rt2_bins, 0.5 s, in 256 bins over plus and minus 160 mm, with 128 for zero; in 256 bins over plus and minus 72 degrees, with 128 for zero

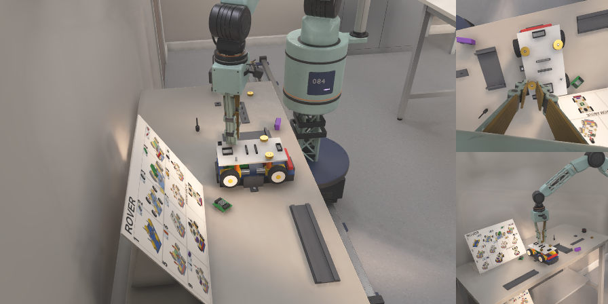R 814 -483 125, 0 0 -100, 95 -32 0, 23. Base. Camera 1847 -574 798, -81 6 -58, 9 100 -3

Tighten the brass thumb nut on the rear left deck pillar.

0 128 128 128 128 128 49 241 128 128 128
